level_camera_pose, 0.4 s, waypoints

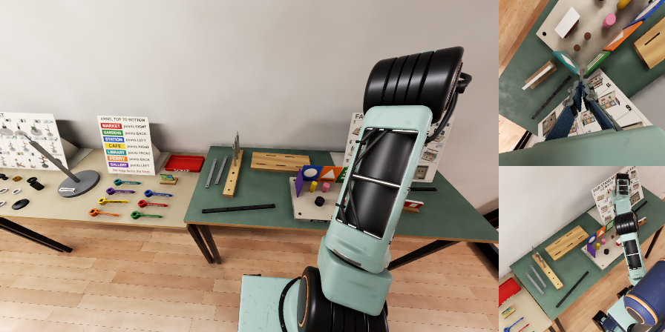R 490 444 475, 0 100 0, -83 0 56, 3. Base. Camera 618, 0 72 70, 100 0 0
R622611369500600500417500556003 B500500500

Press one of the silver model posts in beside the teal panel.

R622612369500600500417500556000
